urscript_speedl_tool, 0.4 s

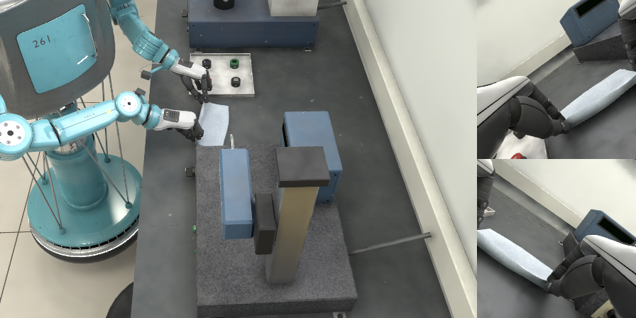R -85 1003 933, 38 91 13, 92 -37 -10, 0, tips 15 38 126, 17 52 126, 6 44 68. L -70 1003 1087, 33 92 -22, -93 36 10, 0, tips 15 -39 126, 16 -53 126, 6 -45 65. Camera 1035, 2 76 65, 100 -3 0

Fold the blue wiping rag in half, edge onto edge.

speedl(in_tool([-0.004, -0.023, 0.011, 0.07, 0.00, 0.01]), a=5) # right
rq_move(255) # right
set_thumb([0.000, 0.000, 0.000]) # right
set_index([0.000, 0.000, 0.000]) # right
set_middle([0.000, 0.000, 0.000]) # right
speedl(in_tool([-0.004, 0.021, 0.012, -0.05, 0.00, -0.01]), a=5) # left
rq_move(254) # left
set_thumb([0.000, 0.000, 0.000]) # left
set_index([0.000, 0.000, 0.000]) # left
set_middle([0.000, 0.000, 0.000]) # left
